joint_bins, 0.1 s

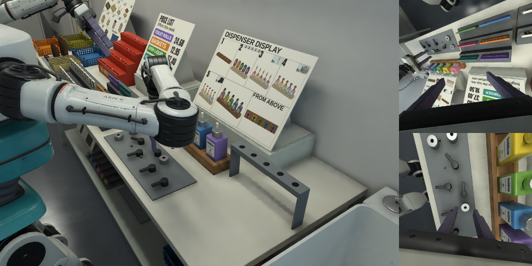R joints 73 59 -76 117 -98 93 0, 400 -255 891, 0 0 -100, 84 -54 0, 47. L joints 92 55 -73 91 -67 75 -163, 540 174 1090, 21 -60 -77, 41 77 -48, 128. Torso joints 361. Base. Camera -177 -895 1445, 66 55 -51, 64 -77 0

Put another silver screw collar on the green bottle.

126 128 127 128 125 126 126 93 128 128 128 128 128 128 128 255 128 128 128 128
